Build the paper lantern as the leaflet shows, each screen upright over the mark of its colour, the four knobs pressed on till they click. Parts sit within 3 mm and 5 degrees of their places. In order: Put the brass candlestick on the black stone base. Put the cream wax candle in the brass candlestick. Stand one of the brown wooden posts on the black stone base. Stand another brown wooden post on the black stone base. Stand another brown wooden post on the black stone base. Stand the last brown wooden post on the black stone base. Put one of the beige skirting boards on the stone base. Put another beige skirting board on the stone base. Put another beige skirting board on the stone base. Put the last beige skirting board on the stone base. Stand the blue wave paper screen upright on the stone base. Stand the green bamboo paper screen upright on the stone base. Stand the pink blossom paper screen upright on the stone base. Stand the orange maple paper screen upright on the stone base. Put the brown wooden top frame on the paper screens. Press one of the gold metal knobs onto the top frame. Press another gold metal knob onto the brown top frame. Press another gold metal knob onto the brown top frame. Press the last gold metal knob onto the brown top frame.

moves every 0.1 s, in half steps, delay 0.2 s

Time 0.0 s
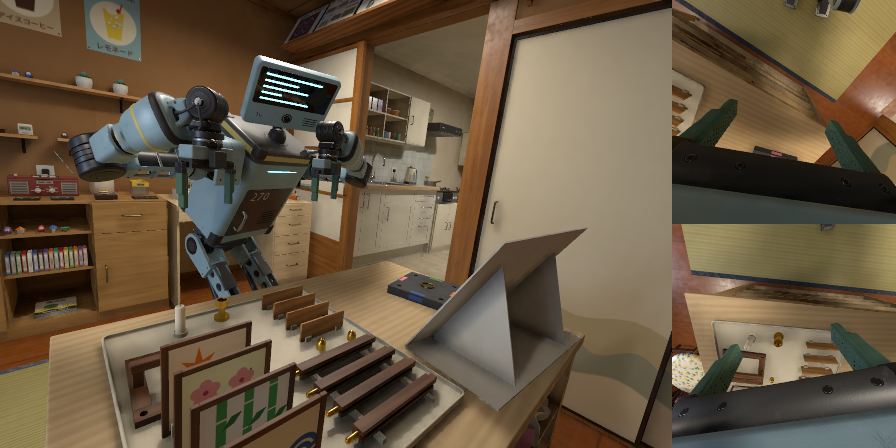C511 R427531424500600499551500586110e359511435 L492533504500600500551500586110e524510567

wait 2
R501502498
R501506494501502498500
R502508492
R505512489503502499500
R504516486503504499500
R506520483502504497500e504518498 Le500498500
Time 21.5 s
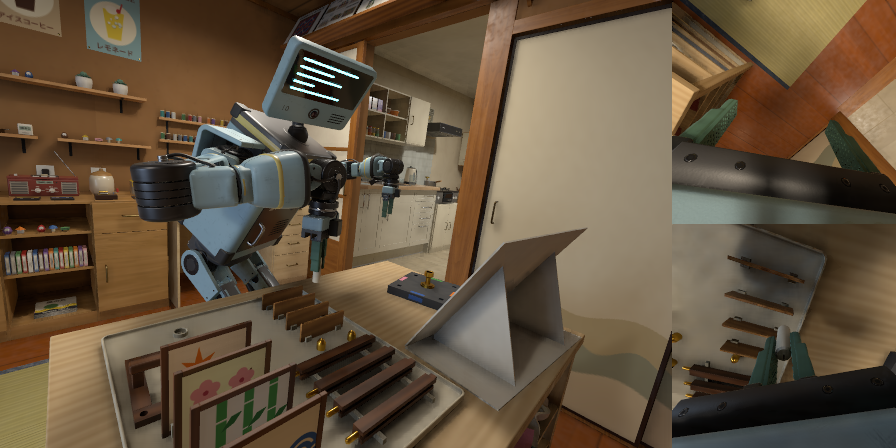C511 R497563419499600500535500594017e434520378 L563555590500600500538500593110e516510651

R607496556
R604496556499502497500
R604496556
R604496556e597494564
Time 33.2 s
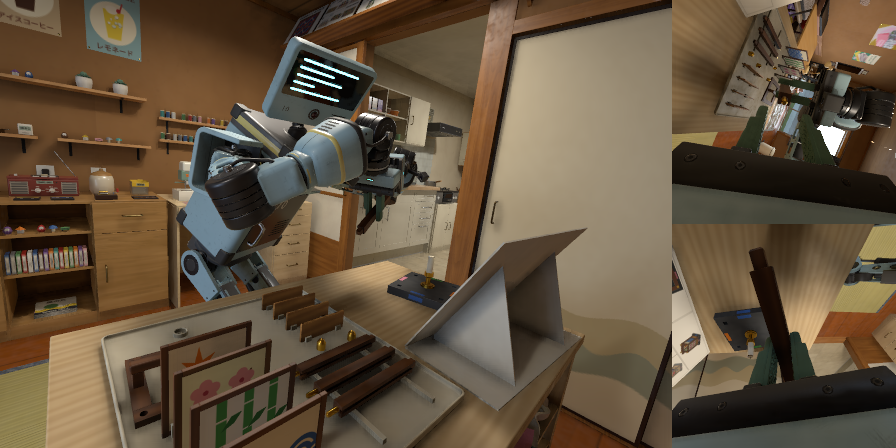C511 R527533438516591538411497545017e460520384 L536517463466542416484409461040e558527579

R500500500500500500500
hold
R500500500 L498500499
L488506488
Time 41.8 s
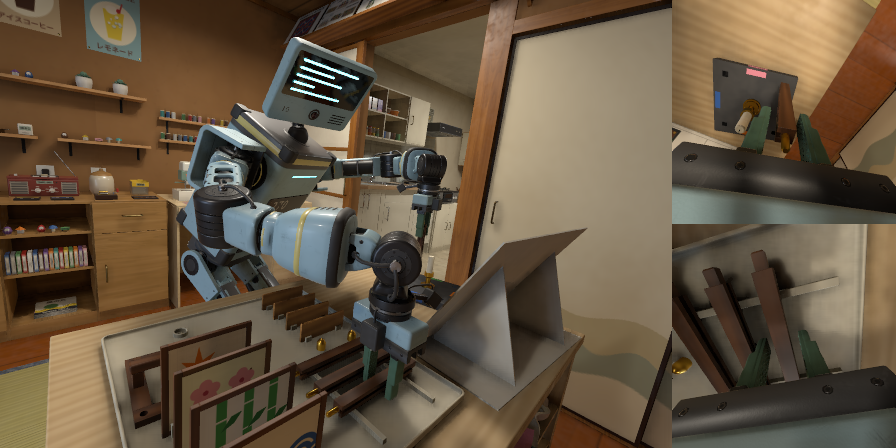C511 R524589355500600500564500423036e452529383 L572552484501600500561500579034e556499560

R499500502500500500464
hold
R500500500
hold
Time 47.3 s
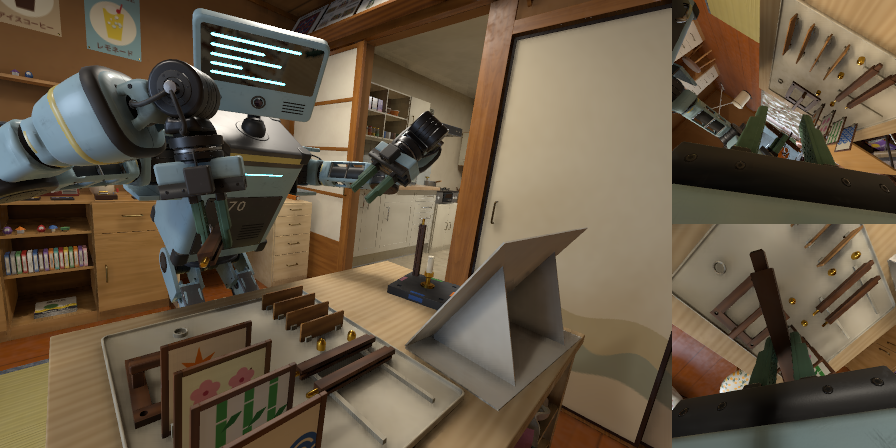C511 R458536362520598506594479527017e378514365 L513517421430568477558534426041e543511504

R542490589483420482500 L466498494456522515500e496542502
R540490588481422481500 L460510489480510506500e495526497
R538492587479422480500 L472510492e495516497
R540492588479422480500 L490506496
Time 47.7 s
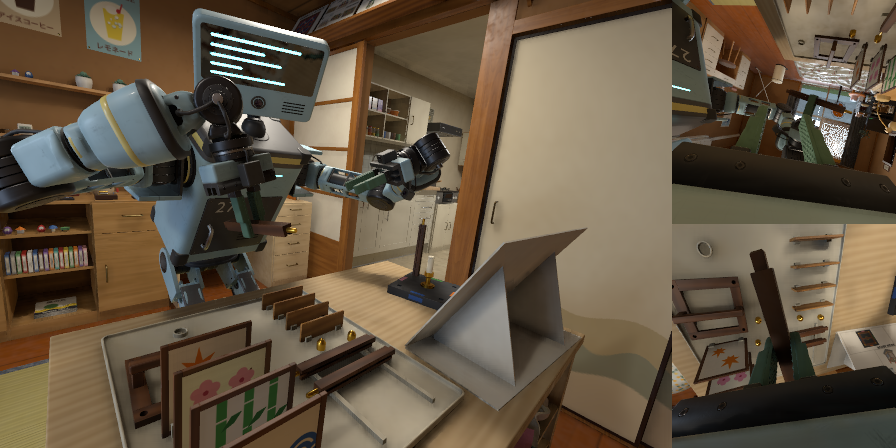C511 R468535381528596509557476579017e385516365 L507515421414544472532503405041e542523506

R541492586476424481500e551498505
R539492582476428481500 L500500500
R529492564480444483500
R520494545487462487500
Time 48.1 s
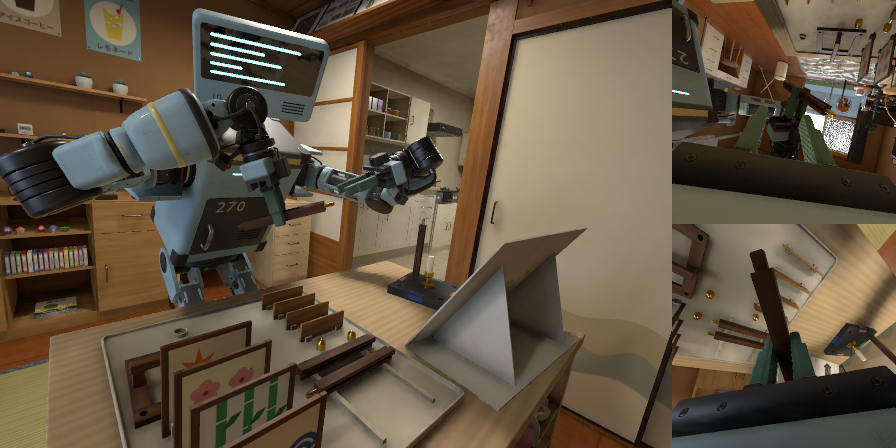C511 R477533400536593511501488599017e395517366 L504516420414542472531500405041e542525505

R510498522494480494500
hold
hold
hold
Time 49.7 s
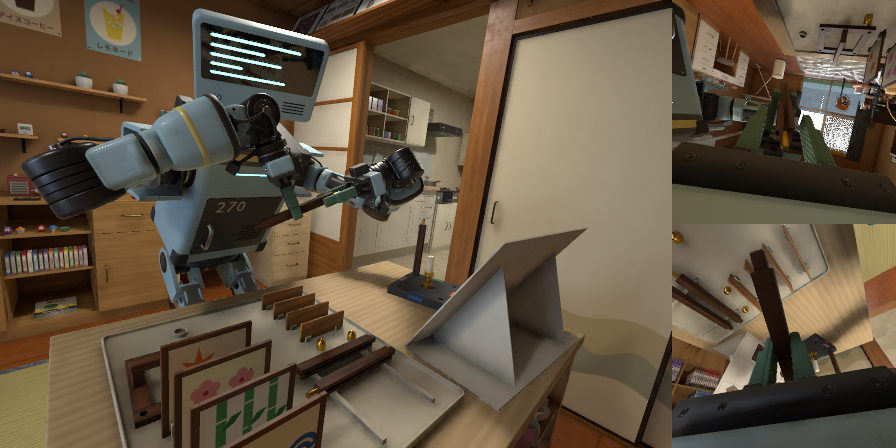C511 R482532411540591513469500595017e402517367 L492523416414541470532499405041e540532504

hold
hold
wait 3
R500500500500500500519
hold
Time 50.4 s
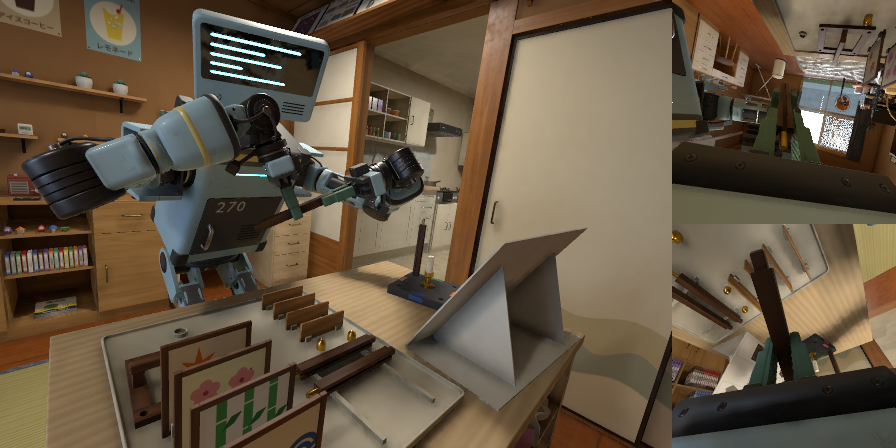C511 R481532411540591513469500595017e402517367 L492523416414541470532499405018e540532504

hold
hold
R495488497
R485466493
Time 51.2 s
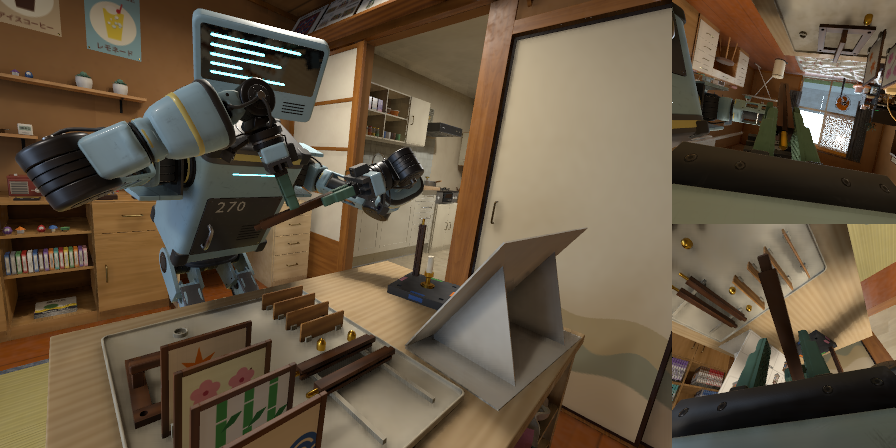C511 R479525409540591513474498597036e401514366 L492523416414541470532499405018e540532504

R540554454524574522500 L566496531540480492500e524452529
R544560452522578521500 L593494543554472488500e528436536
R542560451521578520500 L610492551562464486500e524432541
R544560452518578520500 L612492554563458485500e519434538
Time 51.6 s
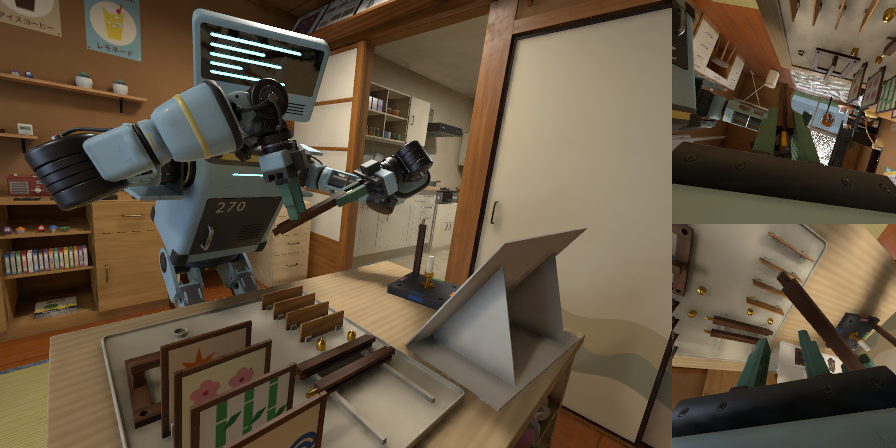C511 R484530399532594511524481595036e403514367 L503522421419551471543518411018e543526507

R544560452516580519500 L614494555561454481500e515434530
R544558452515580518500 L616492556559452480500e508434529
R542558451511580516500 L614492555555448479500e504440524
R542560451510582518500 L617492555550444479500e502444520
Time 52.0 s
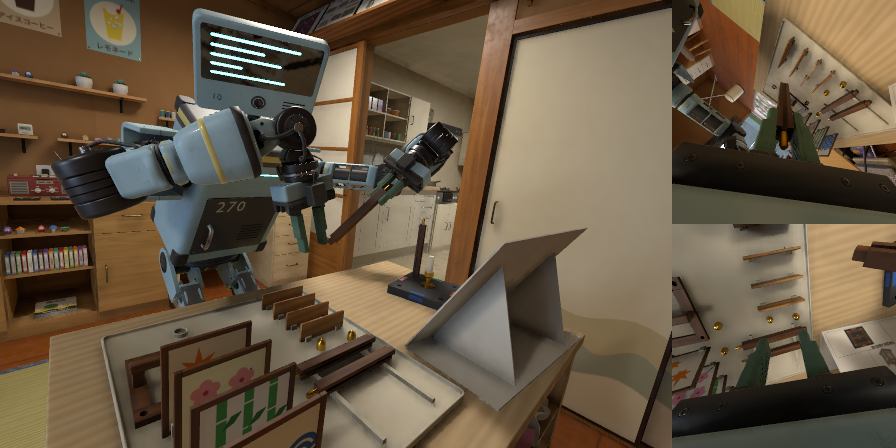C511 R493543388522597508576478561036e410517369 L528521433435573477571545446018e547512515

R544558452508582517500 L617492555549442478500
R544560452507582516500e548508525 L618492556545440476500
R544558452503582514500 L617490555539438475500e492446509
R542558451502582513500 L617490555536436472500e488446504
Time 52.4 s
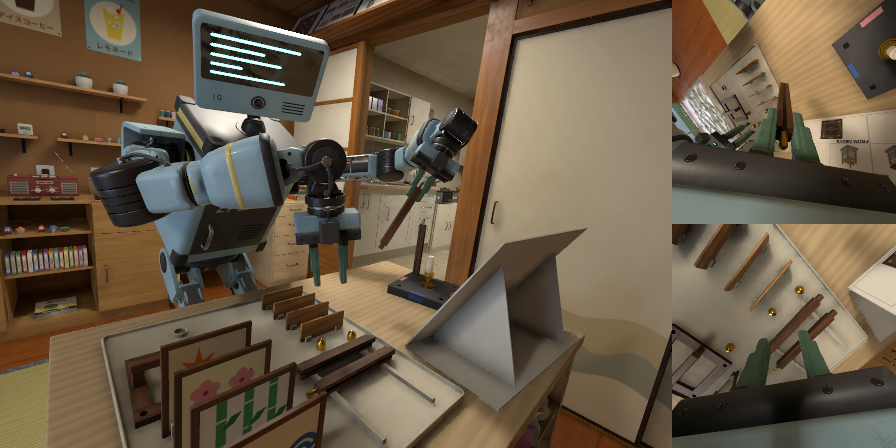C511 R502556377513599505599487504036e419520373 L553519445456589484590544499018e548500520

R540554454500576512500 L611490552530438474500e486458496
R536544461499564509500 L595496544523446474500
R532536466498558508500 L584498539517452475500
R526538473499546506500 L580522537515454476500
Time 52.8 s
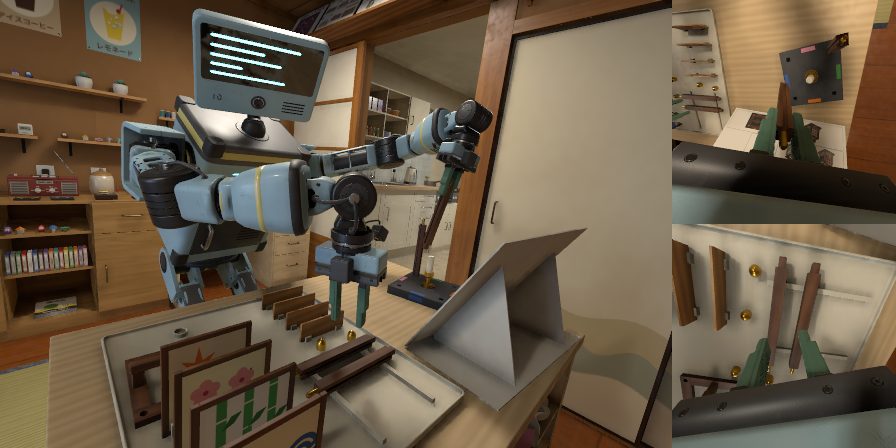C511 R511569367504600502585497448036e432521381 L577517457479597492584522549018e545489520

R519540481498530503500 L580556535514454478500
R511530490496516502500 L562588526510466483500
R505512496 L532606513504482490500e520546533
L509598505500494496500e517540534
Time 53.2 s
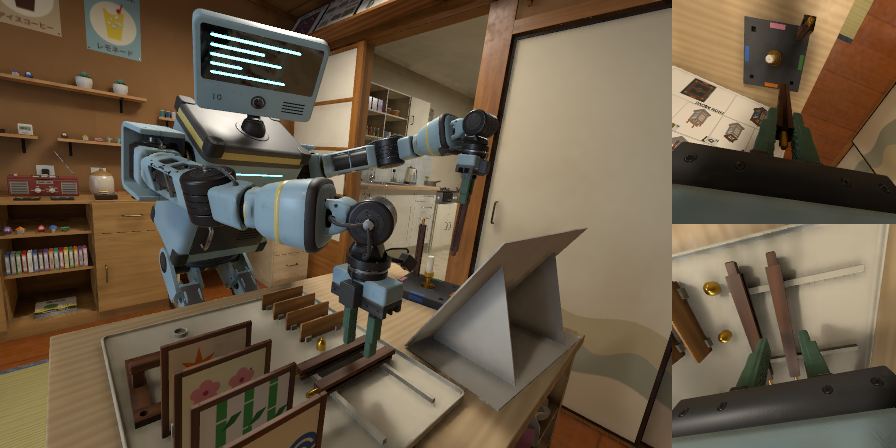C511 R515577362500600501566500425036e444522391 L594524465497600499564503577018e546489520

L500572500
R500500500 L498544499
hold
L500502500
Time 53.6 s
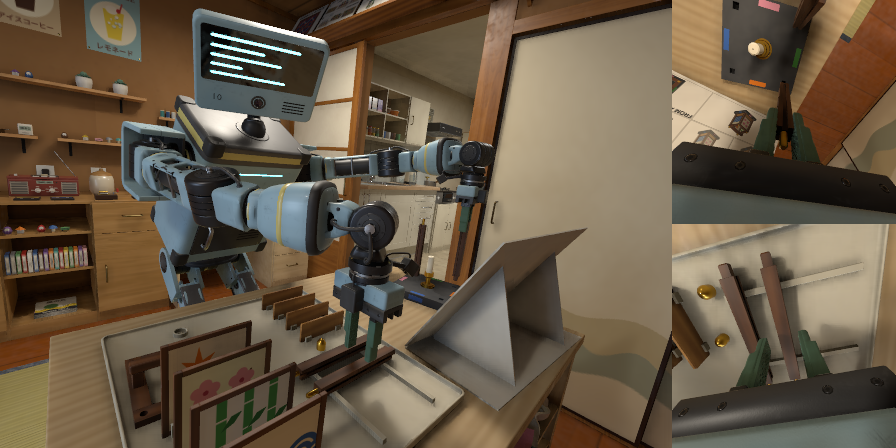C511 R515578362500600500565500424036e445522393 L597543466500600500560500580018e549498526

hold
hold
L498502499
L498506499
L500510500
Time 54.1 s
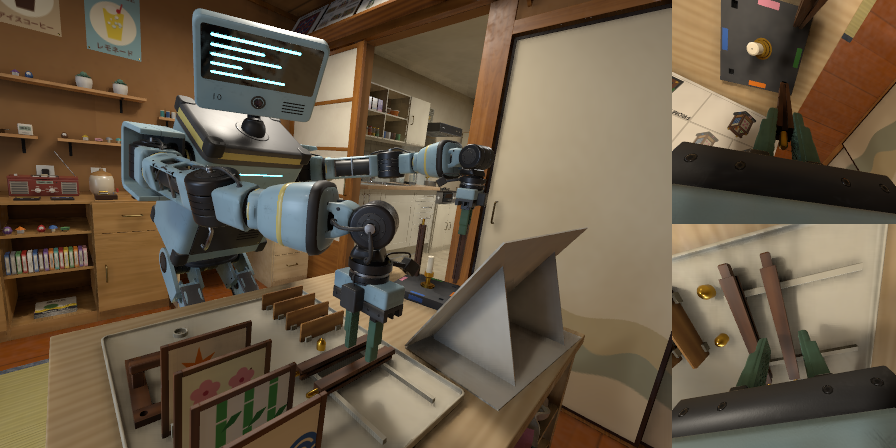C511 R515578362500600500566500424036e445522393 L597544466500600500561500580018e549499526

L499510502499500497500
L499510502
L501510503
L500512500
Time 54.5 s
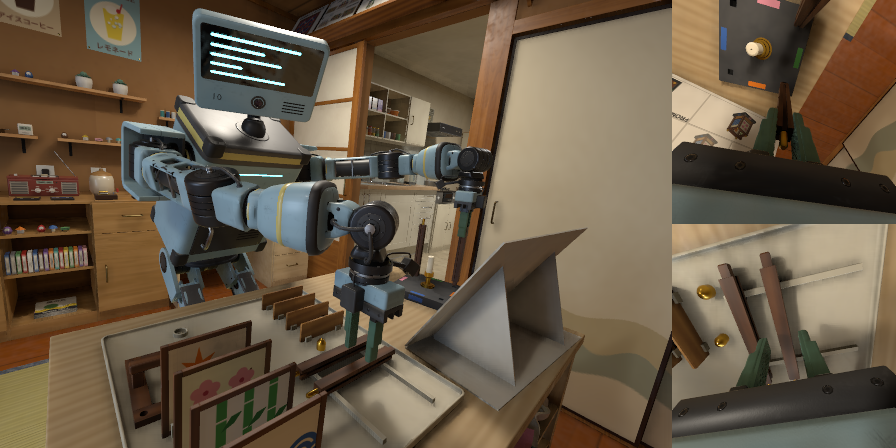C511 R515578362500600500566500424036e445522393 L596546466501600499561500579018e549500527

L501512498
L500512500
L500510500
L500510500
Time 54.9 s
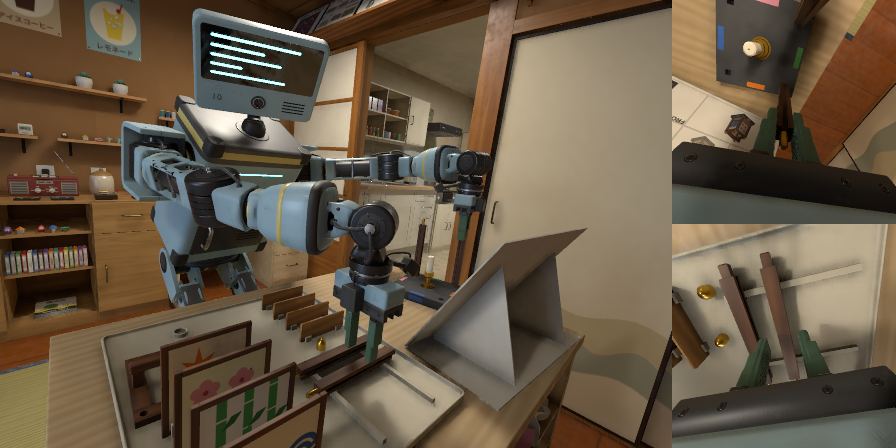C511 R515578362500600500566500424036e445522393 L597548466501600499561500579018e550501528

L500512500
L500510500
hold
hold
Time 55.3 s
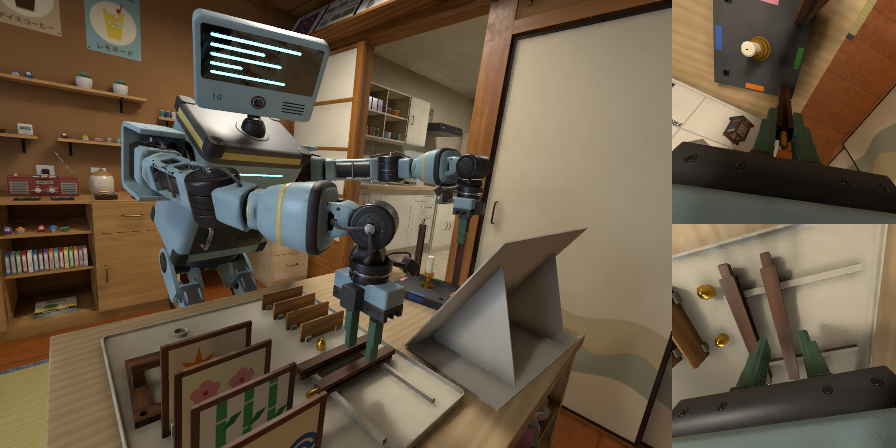C511 R515578362500600500566500424036e445522393 L596550466501600499561500580018e550502528

L500500500
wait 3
R500524500500502500500 L500500500500500500517
R500546500
R500554500502502501500
R500546500
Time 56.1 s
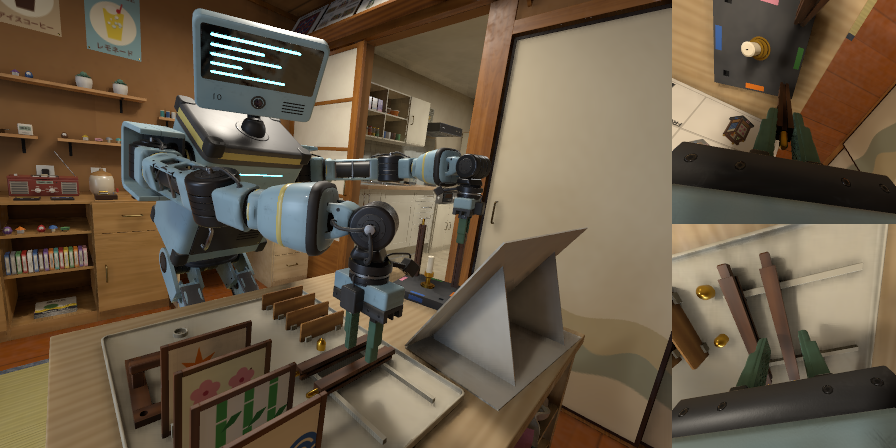C511 R515579362500600499565500424036e445523393 L596550466501600499561500580021e550502528

R500528500 L500500500
hold
hold
R500500500498500499464
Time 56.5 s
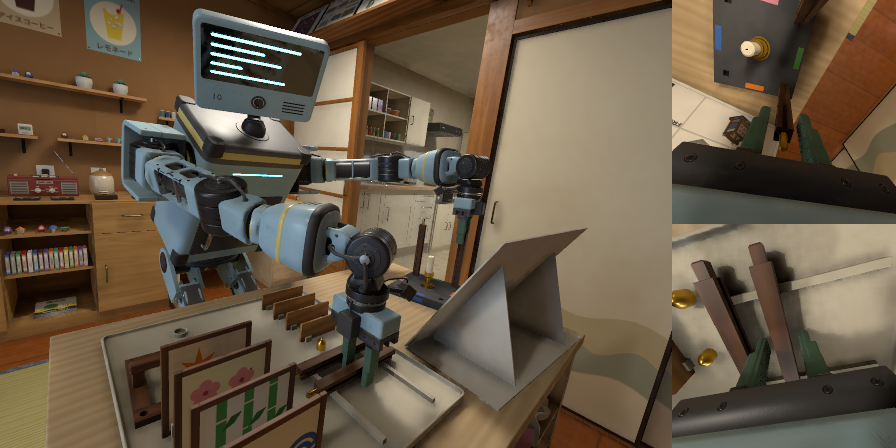C511 R515589362499600500564501423036e447526397 L597550466501600499561500580035e550502528

hold
hold
hold
hold
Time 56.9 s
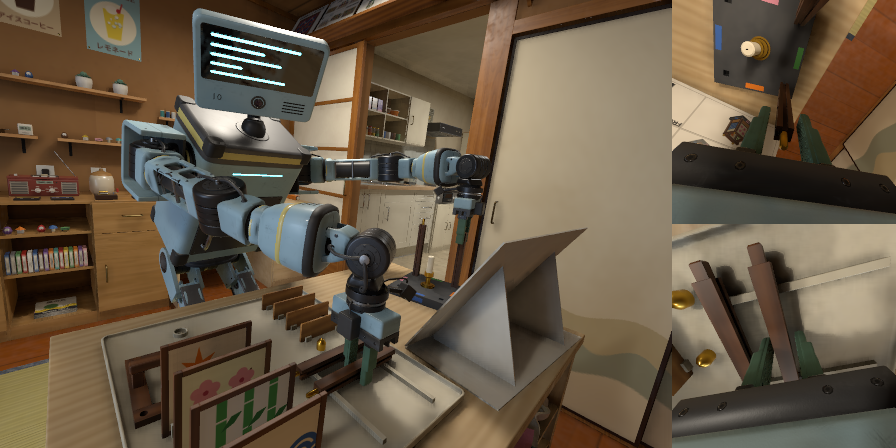C511 R515589362500600500564500423018e447527396 L596550466501600499561500580035e550502528

hold
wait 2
R499472502501498498500 L500478500
R497446505501494498500 L500454500
R490444513502478497500 L497438498
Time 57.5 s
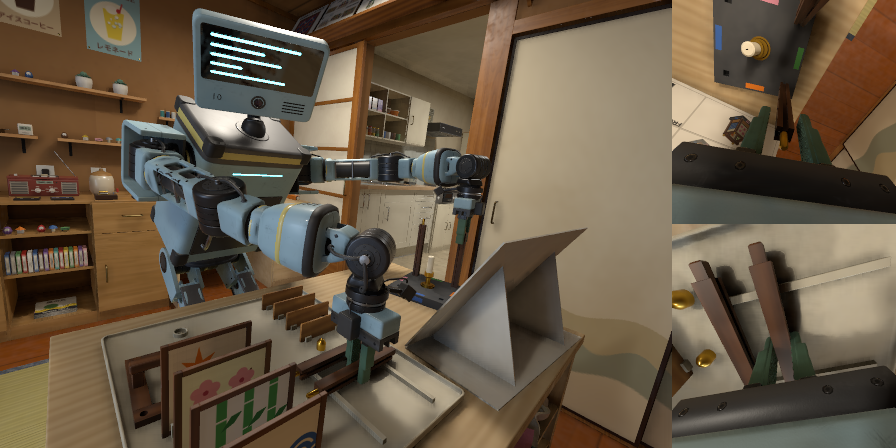C511 R515589362500600500565500424017e447527396 L597550466501600499561500580035e550502528

R484456523503462495500 L495438497499498502500
R479462527501456494500e446500453 L495436497
R474458535501446491500e445494452 L471444487498492511506
R467452546500428488500 L429454463495478527500
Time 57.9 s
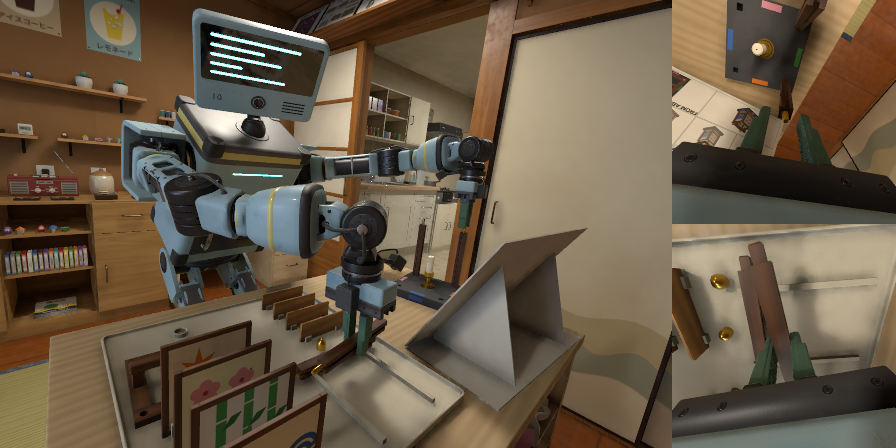C511 R513577365503600501578498438017e439525387 L596537465501600499560501580035e549498526

R463450553499418486500 L399468447493468538500
R462450554498414485500 L388476441493464542500e497504489
R462448554493412484500 L386480442495464546500e498506492
R462446554492412483500 L386480442499466548500e497512489
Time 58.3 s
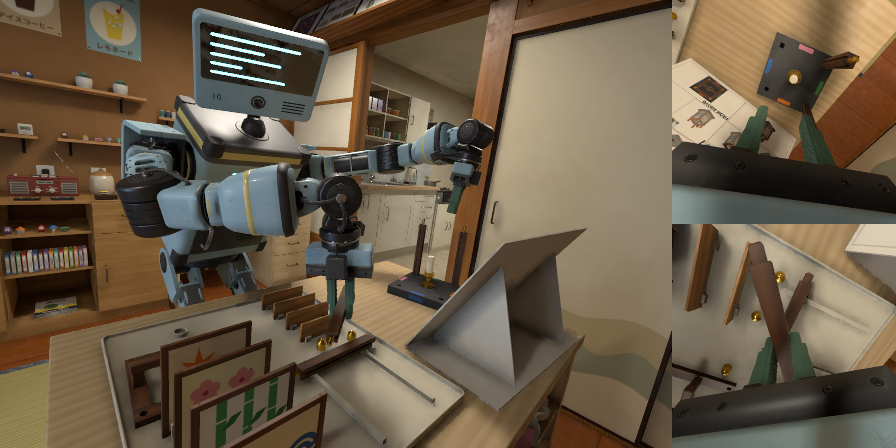C511 R506567375512599503598488487017e426525377 L580528457481598493544515589041e547495522

R462446554490414482500 L386480442501466548500e500516488
R462448554487414483500 L387478440503468549500
R463446553485416482500 L387476440506470548500
R463448553484416481500e464482485 L386478442509470550500
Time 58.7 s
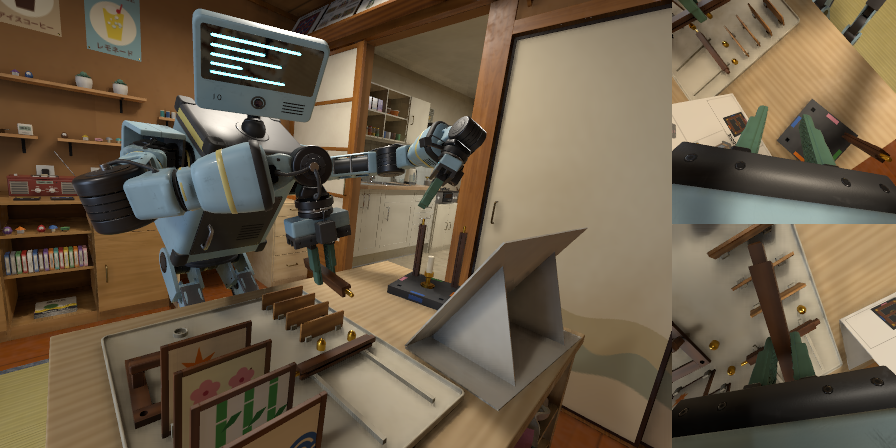C511 R498555387522597506584478550017e414523371 L555523445452586484512525596041e547496520

R463448553482416480500e468480487 L387478443511472551500
R462446554480416479500e473482491 L388476441511474551500
R463446553478418479500e476484493 L390476442514478551500
R464448551476422478500e478484494 L393480444515482549500e492548474
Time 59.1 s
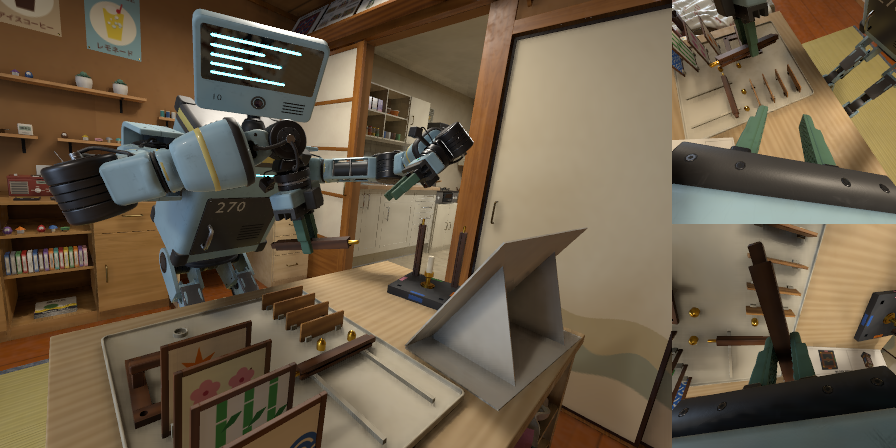C511 R490544398531594509533480592017e406520368 L530518432428565477484517597041e547502517

R469456547478432479500e483486494 L407490453509486538500e492558471
R476468535483448485500 L433506468505492519500e493550484
R487478520489468491500 L460512485502496508500
R495490509 L484506495
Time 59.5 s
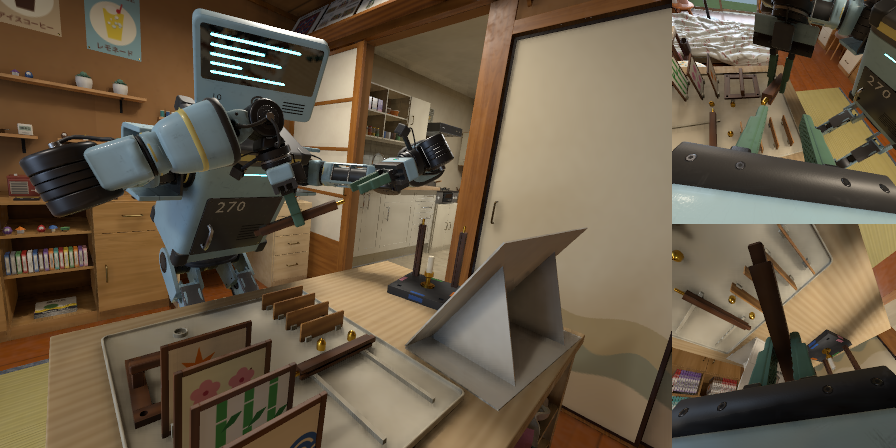C511 R483534409540591512479496598017e401516367 L509515422414544473470501595041e546511511

hold
R500500500500500500500
hold
L489506495
L469514490
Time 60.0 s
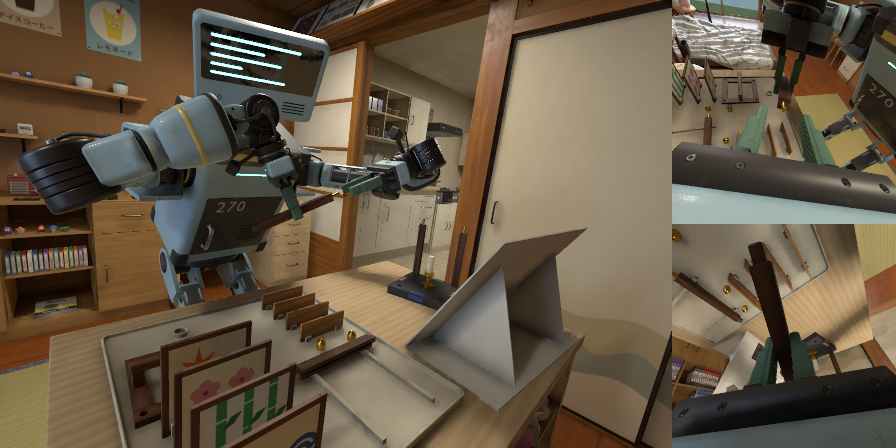C511 R482532411541590513469500595017e401515367 L506516421414542472469500595041e545515510

L451524484
L445528483498500499500
L445526483
L453522485
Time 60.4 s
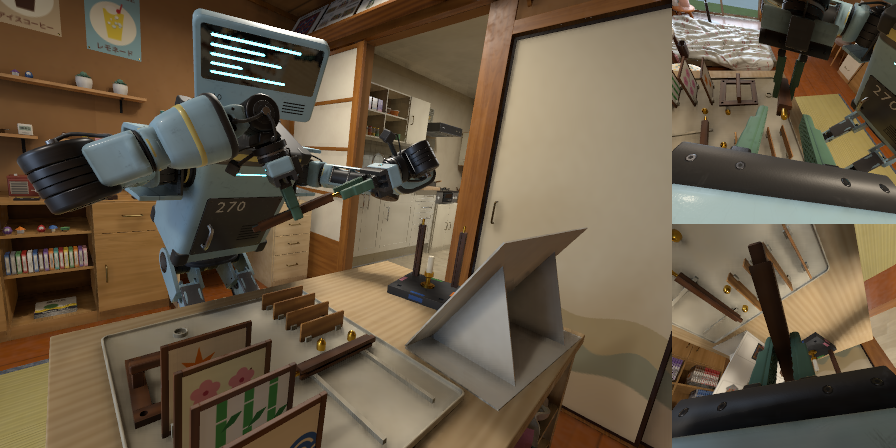C511 R482532411541590513469500595017e401515367 L500519419414542472469500595041e545517509

L469516490
L487508494
hold
hold
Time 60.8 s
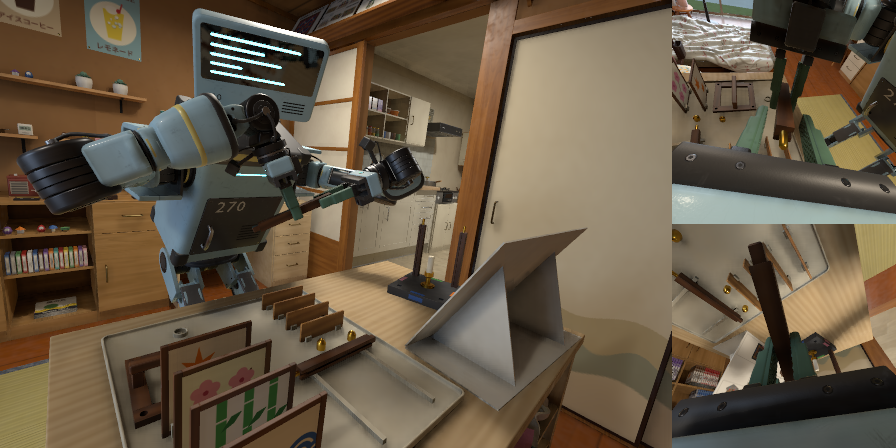C511 R482532411541590513469500595017e401515367 L490524416414542472469501595041e543520506

L500500500500500500460
hold
hold
hold
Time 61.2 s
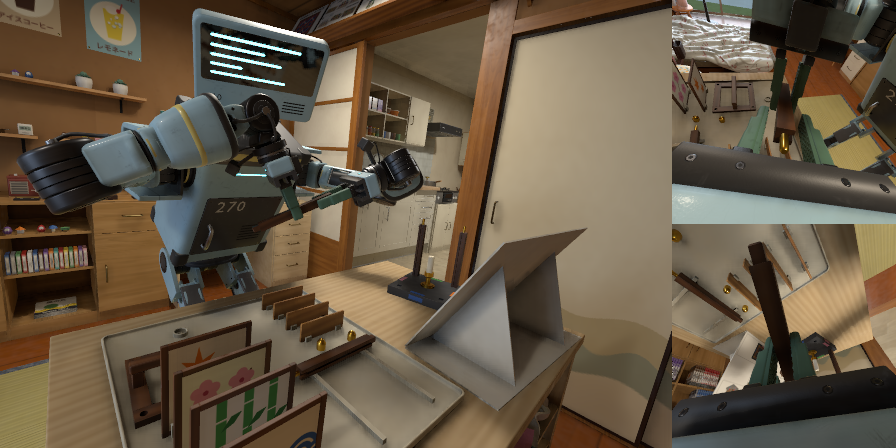C511 R482532411541590513469500595017e401515367 L490524415414542472469501595031e543520506

hold
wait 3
R500500500500500500519
hold
hold
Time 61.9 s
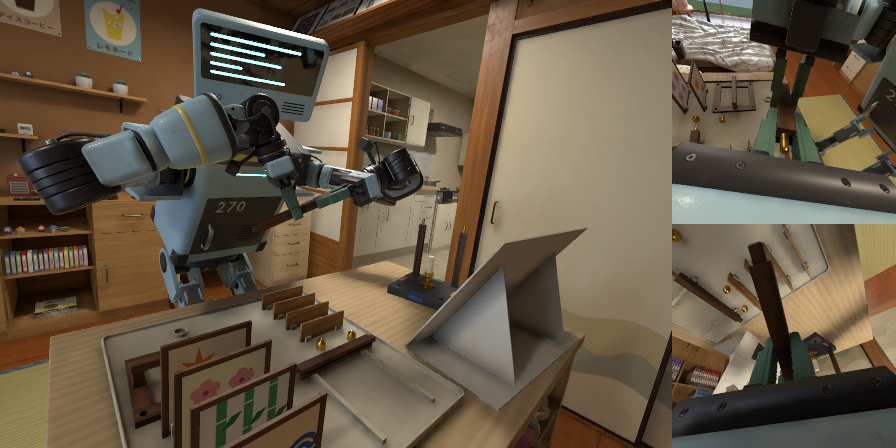C511 R482532411541590513469500595017e401515366 L490524415414542472469501595018e543520506

hold
R495488497
R485466493
R481454486503510502500
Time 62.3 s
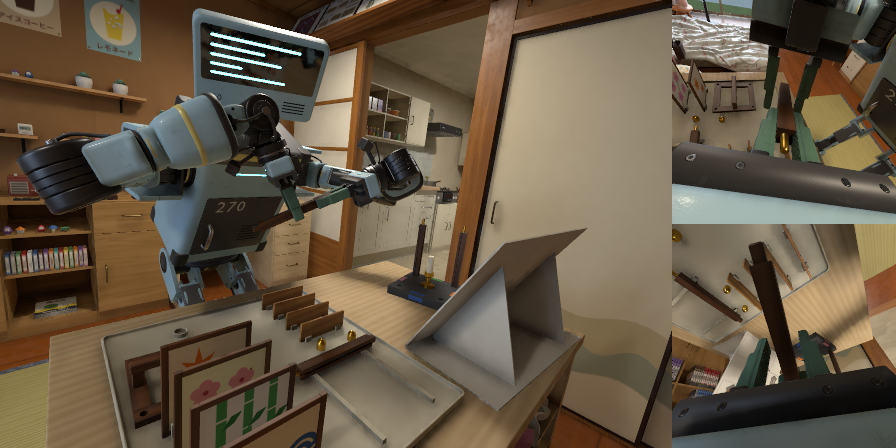C511 R482532411541590513469500595036e401515367 L490524415414542472469501595018e543520506

R481458477509526508500
R497482470517544515500 L514502504505498496500
R517524464522562521500 L538508511512496488500e507474511
R531552460524574522500 L569516521519494481500e511460521
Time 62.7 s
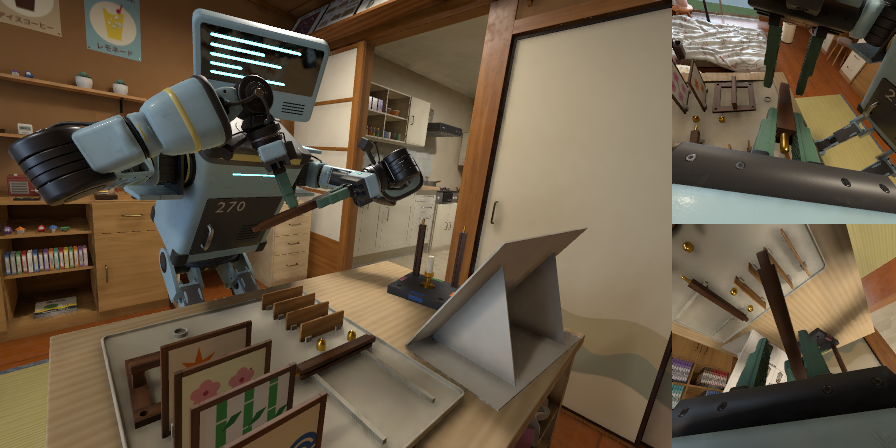C511 R478524408540591513478496597036e399511366 L490524415414542472469501595018e543520506

R536560461522578521500 L595524528527490472500
R536560461520578521500 L613526534531486465500
R533560461520578521500 L619526535530486462500
R533560461516580519500 L619526535530484462500
